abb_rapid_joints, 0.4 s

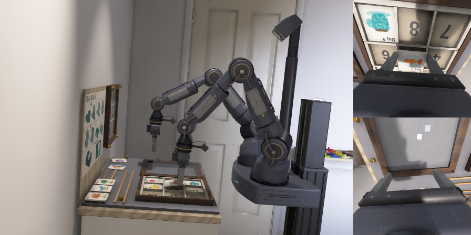R joints -16 45 -21 76 -6 61 4, 565 -197 958, 0 0 -100, -1 100 0, 110. L joints -24 35 -22 111 -13 36 17, 440 169 906, 5 0 -100, 0 100 0, 76. Torso joints 536. Base. Camera 521 1636 1332, -3 -99 -11, -100 2 8
T_ROB_R: MoveAbsJ [-16.5,45.3,-20.7,76.2,-6.2,61.1,3.9], vmax, fine, tool0;
T_ROB_R: g_MoveTo 110.0;
T_ROB_L: MoveAbsJ [-24.2,35.5,-21.9,110.6,-13.4,35.8,16.7], vmax, fine, tool0;
T_ROB_L: g_MoveTo 75.6;
Set_torso [536.1];
Set_base [0.0,0.0,0.0];

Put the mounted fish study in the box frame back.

T_ROB_L: MoveAbsJ [-23.3,37.9,-21.9,111.0,-13.2,32.9,17.0], vmax, fine, tool0;
T_ROB_L: g_MoveTo 71.7;
Set_base [-0.1,0.0,0.0];
